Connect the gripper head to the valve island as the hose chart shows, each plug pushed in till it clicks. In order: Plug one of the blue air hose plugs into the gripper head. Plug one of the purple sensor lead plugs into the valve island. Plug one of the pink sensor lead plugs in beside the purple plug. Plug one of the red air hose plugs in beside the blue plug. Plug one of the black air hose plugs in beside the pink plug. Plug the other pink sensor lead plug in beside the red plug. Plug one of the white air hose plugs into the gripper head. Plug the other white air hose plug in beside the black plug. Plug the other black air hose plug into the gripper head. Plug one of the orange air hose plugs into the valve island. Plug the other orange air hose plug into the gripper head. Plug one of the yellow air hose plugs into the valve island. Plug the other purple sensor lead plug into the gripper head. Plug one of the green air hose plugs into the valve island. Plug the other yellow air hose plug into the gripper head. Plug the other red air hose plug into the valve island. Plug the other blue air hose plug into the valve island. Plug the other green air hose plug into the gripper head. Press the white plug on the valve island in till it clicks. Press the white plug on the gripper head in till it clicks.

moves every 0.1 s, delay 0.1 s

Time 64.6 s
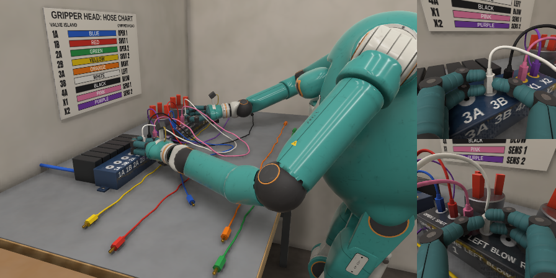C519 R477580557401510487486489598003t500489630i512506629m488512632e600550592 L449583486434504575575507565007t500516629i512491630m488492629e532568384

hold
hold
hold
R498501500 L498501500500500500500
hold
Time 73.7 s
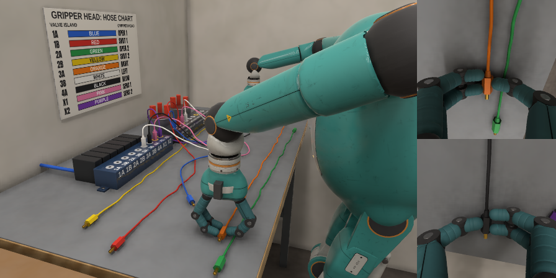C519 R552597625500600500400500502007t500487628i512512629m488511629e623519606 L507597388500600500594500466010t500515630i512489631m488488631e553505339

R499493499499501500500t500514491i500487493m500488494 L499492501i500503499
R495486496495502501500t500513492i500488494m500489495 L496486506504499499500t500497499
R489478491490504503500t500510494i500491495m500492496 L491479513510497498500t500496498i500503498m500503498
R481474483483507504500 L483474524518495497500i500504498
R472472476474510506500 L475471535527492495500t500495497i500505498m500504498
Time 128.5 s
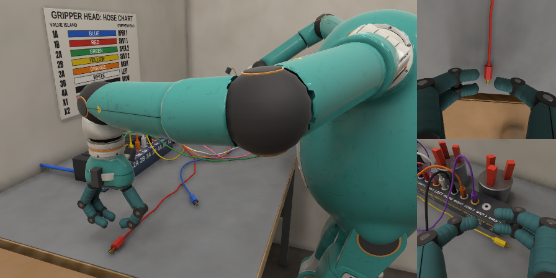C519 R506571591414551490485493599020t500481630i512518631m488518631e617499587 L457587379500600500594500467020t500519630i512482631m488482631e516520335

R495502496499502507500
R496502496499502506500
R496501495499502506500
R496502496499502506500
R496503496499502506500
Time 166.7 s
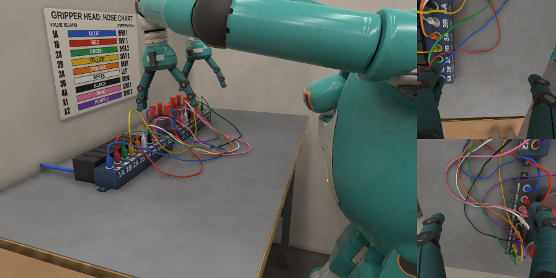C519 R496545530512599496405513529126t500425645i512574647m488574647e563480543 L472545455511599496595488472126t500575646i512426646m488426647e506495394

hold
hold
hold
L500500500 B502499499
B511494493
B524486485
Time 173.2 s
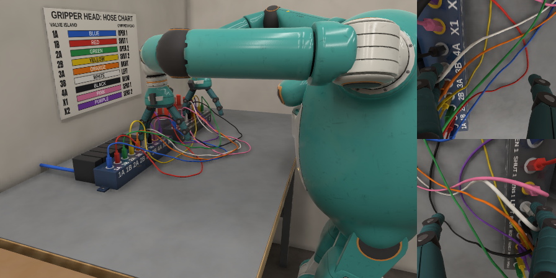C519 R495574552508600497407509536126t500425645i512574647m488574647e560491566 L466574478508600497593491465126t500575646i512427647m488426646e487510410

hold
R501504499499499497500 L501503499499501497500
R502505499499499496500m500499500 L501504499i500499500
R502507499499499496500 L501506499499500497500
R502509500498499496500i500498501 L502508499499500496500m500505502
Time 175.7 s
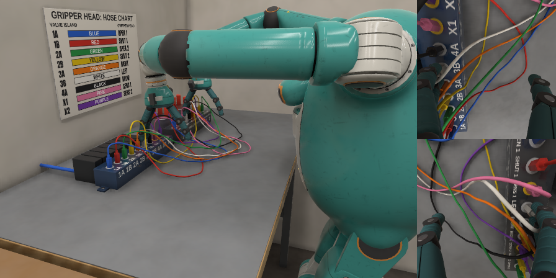C519 R496574552509599496407510536126t500425645i512575646m488575646e560492566 L467574477510599496593489465126t500575646i512425646m488424646e488510411

Rm500497502 Lm500509504
Ri500497502 Li500502501m500510504
R501507500 L501507499
R501505500 L501505499i500503501m500511504
R500502500i500496502m500496502 L501502500
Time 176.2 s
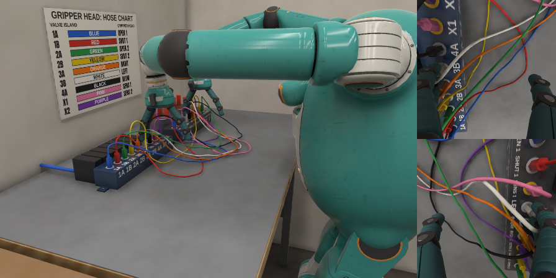C519 R495574552509600496407510536126t500425645i512575646m488575646e560492566 L467574477510599496593489465126t500575646i512424646m488424646e487510411

R500498499 L502498500i500503501m500511504
R498495500 L500495500
R495492501 L496493502m500510503
R492489502 L492492504
R490488504499500499500i500501499m500501499 L489493505m500502500
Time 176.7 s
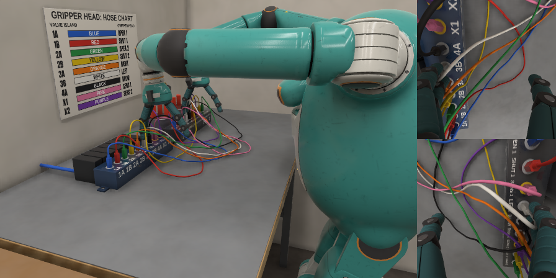C519 R494571552512599496407513535126t500425645i512572648m488572648e558491565 L465571478513599495593486465126t500575646i512427647m488434649e487510412

R491484503i500502499m500502499 L490491504i500499500m500494498
R495476502 L492485503m500492498
R498468501e501484495 L494476502m500492498
R500465500e502482495 L497470500
R502466500e504484496 L499467500m500498499
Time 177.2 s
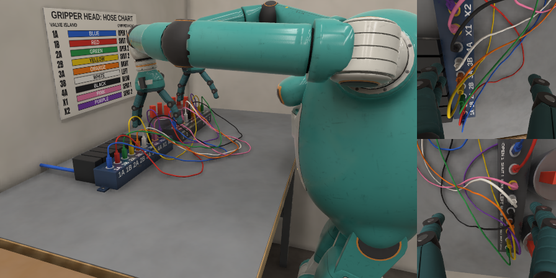C519 R490557553512599495407513535126t500425645i512573647m488573647e557487562 L461561480514599495592485465126t500575646i512426647m488427647e489505418

R504468500 L499467500
R516474499 L503469498
R534484496 L511476492
R547490494 L521481484
R553492493e546486521 L531487477e493490463
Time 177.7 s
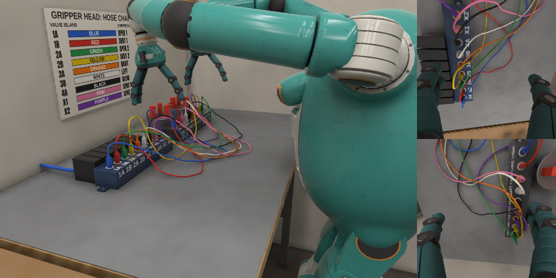C519 R504542552512599495407513535126t500425645i512573647m488573647e570477567 L465543476514599495592486465126t500575646i512426647m488426647e489495412

R549494494e542489516 L537493473e494492459
R538496495 L539495471499500499500
R524499497 L535496475
L526497481
L516498488
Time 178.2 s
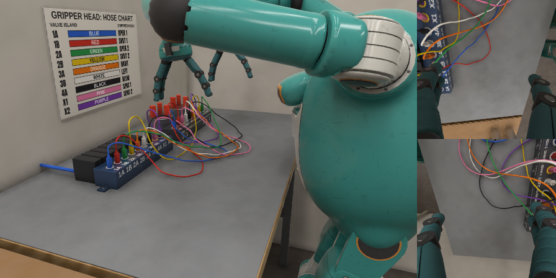C519 R521540550512599495407513535126t500425645i512573647m488573647e586474573 L484540463513599495592486465126t500575646i512426647m488426647e487492394

L507500495
R500501500
hold
hold
hold
hold
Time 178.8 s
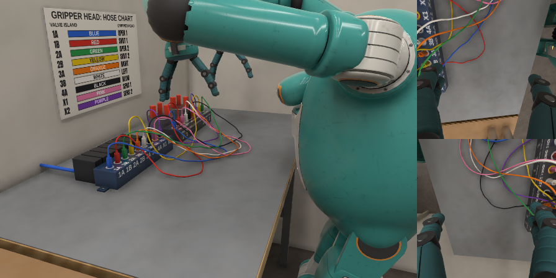C519 R521540550513599495407514535126t500425645i512573647m488573647e586474573 L486539462514599495592485465126t500575646i512426647m488426647e487492392

R500502500 L499502500
hold
L500502500
hold
hold
hold
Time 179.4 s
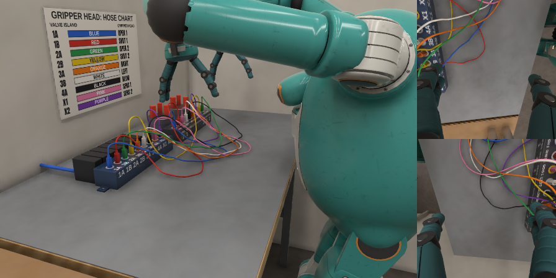C519 R521540550513599495407514535126t500425645i512573647m488573647e586474573 L486540462514599495592485465126t500575646i512426647m488426647e487493392

hold
hold
hold
hold
hold
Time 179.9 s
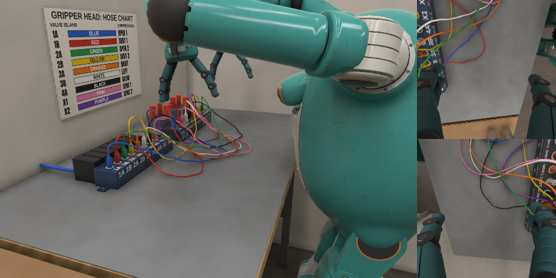C519 R521540550513599495407514535126t500425645i512573647m488573647e586474573 L486540462514599495592485465126t500575646i512426647m488426647e487493392

done
